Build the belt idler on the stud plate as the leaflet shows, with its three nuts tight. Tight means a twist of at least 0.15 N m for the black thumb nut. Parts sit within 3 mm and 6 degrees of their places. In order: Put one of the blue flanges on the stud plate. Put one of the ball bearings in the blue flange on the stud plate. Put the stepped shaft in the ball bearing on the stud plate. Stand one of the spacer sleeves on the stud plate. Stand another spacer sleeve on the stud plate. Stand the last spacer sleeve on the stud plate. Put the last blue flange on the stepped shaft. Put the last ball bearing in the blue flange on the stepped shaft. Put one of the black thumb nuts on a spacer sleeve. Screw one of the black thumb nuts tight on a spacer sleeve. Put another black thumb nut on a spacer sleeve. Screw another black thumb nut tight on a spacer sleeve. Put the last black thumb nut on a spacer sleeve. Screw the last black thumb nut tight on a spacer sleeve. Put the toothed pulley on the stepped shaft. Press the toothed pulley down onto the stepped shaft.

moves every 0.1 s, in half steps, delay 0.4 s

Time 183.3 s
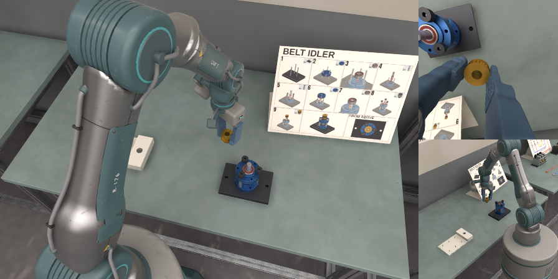C556 R506699385500600501428499569035e470566329

R512514481
R502508492498500499500
hold
hold
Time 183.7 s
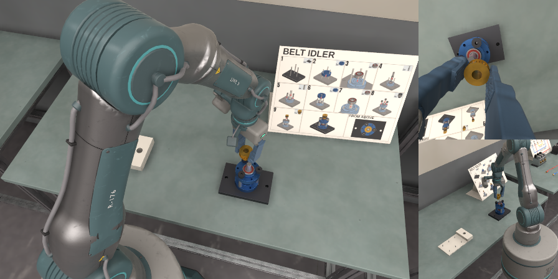C556 R518694368500600501430499571035e473562318

hold
hold
hold
R496498500
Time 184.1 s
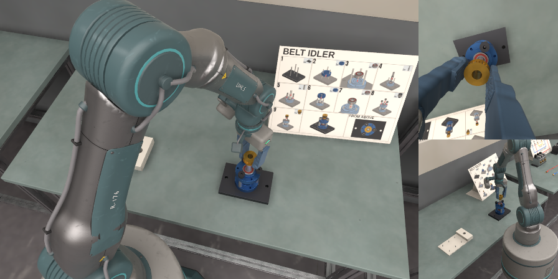C556 R520696366500600500430500571035e475562318

hold
R496498500
hold
hold
R498498499
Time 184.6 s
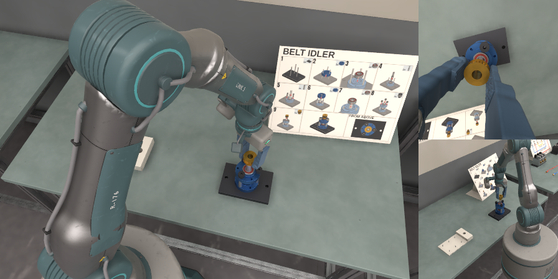C556 R520697366500600500430500571035e475563318

R496502498
R496506498
R496510498
R498508499
R498508499
R498506499
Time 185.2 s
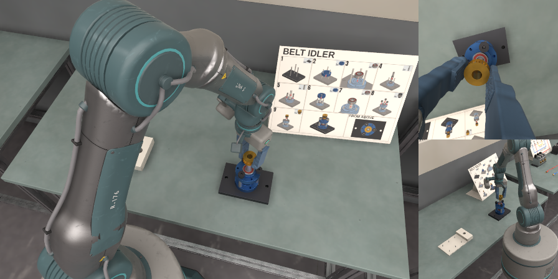C556 R519697366500600500430500571035e475563318

R496506498
R496504498
hold
hold
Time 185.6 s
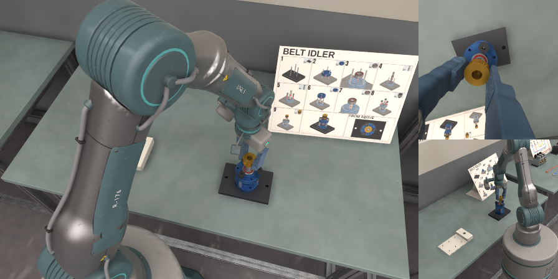C556 R519699366500600500430500571035e476564319

hold
R498510499
R498524499
R498528499
R496518498
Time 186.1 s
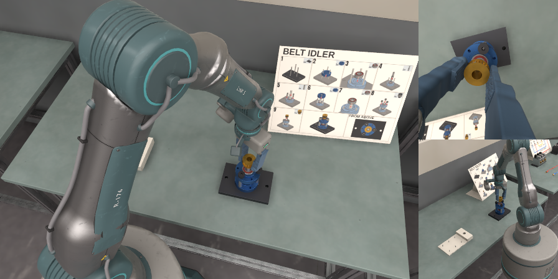C556 R519701366500600500430500571035e476564320

R496506498
hold
hold
R498498499500500500515
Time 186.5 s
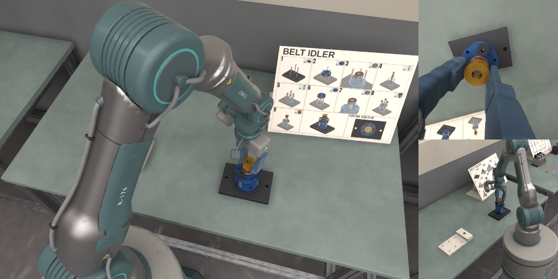C556 R519705366500600500430500571035e478566322

hold
hold
hold
hold
R496498498
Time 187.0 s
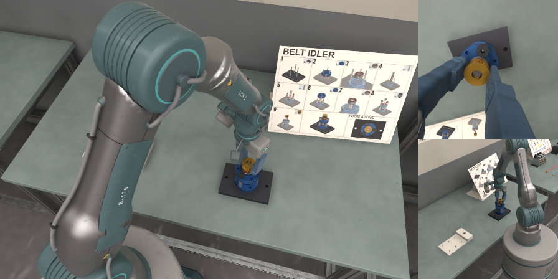C556 R519706366500600500430500571038e479567323

R496494500
R496478500
R499462497
R509462487
R518474478
R521494475
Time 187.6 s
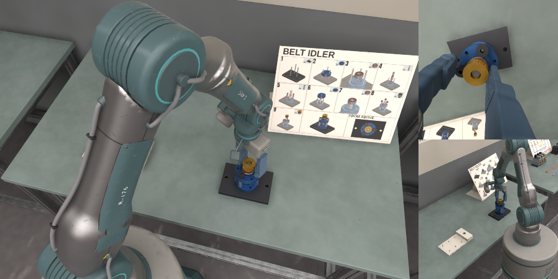C556 R519706366500600500430500571050e479567323

R517508479
R508518488
R502518496
R496522498
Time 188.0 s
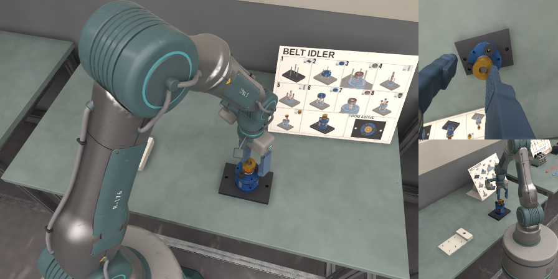C556 R522700363500600500430500571050e477564319

R496528498
hold
hold
R499488497
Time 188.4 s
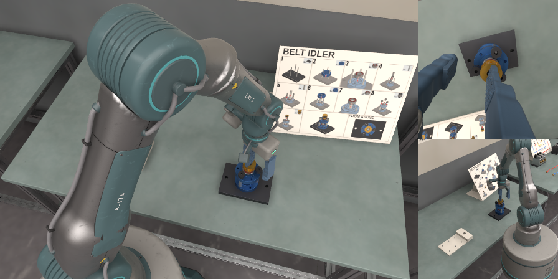C556 R524701362500600501430500571050e479565318

R497446496
R491408491
R477390480
R452396456
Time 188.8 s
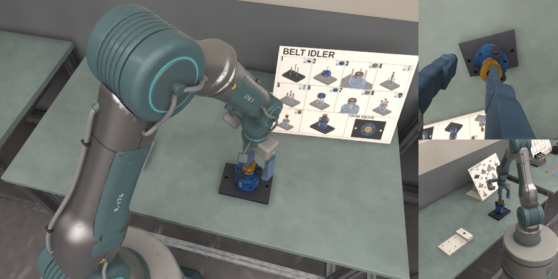C556 R524702362500600501430500571050e479565319

R434410439500500500500
R422434428
R425458430
R442476447
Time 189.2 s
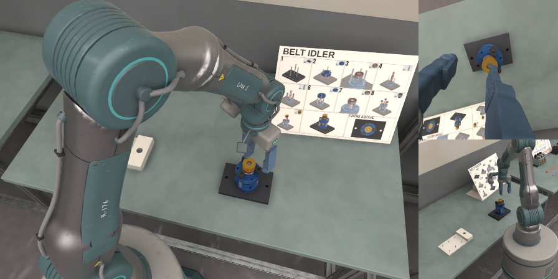C556 R521685359500600501430500571050e471558311

R461486465
R479492483
hold
hold
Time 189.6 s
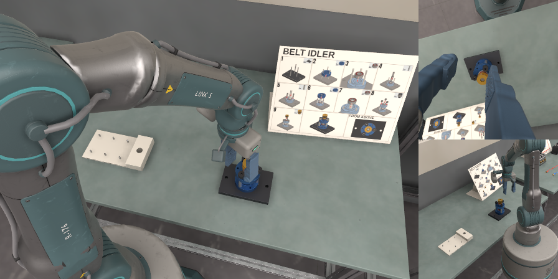C556 R507673345501600501430500571050e454550295

hold
hold
hold
hold
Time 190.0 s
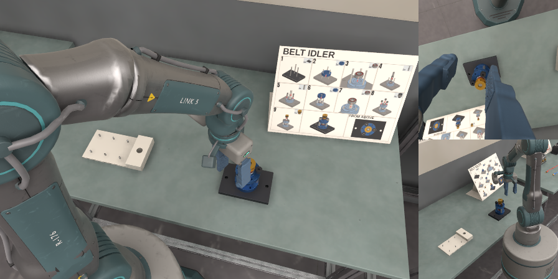C556 R504672342500600501430500571050e449549290

hold
hold
hold
hold
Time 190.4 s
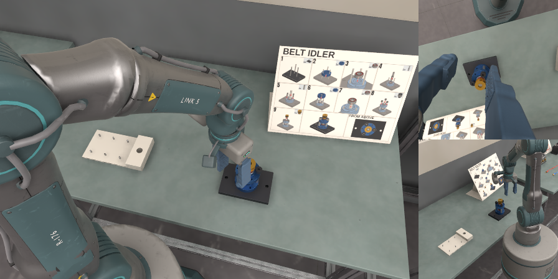C556 R504672342500600500430500571050e449549290

hold
hold
hold
hold
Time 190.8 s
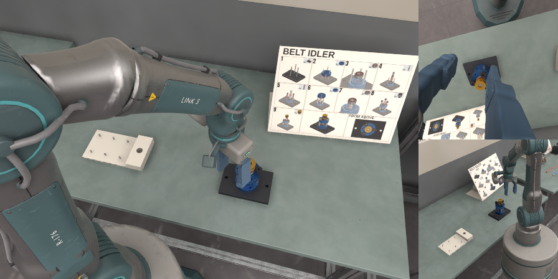C556 R504672342500600500430500571050e449549290

done
